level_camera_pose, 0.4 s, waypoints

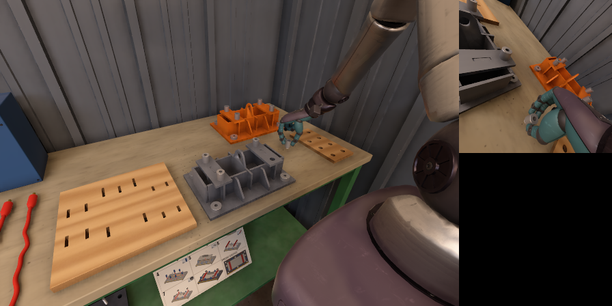R 220 403 673, 0 100 0, -83 0 56, 15, tips 15 27 124, 24 58 125, 6 56 125, -10 40 62, -21 39 57. Base. Camera 434, 0 56 83, 100 -1 0
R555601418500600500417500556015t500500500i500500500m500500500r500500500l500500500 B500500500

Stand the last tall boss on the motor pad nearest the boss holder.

R550588409503600505413500550001t501514496i498493498m500493497r500500496l500500497
